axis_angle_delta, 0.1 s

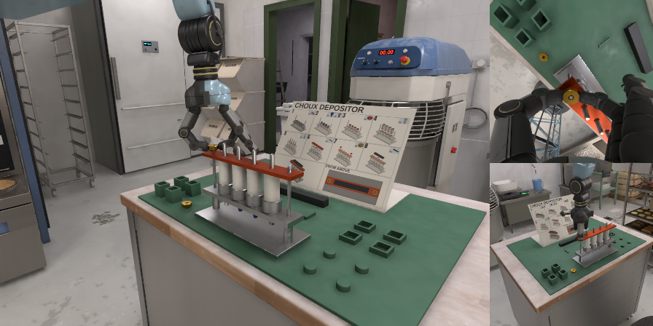R 568 258 1088, 3 -4 -100, 62 -78 5, 24, tips 0 -25 157, 30 100 175, 0 22 160, -30 105 172. Camera -15 -260 1277, 78 56 -28, 58 -82 -2

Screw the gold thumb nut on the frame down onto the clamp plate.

position: -0.1 0.0 0.0; rotation: 0.00 0.00 -1.00 12.0; gripper: 1.0; thumb: 0.0 0.1 0.0; index: 0.0 0.0 0.0; middle: 0.0 -0.1 0.0; ring: 0.0 0.1 0.0
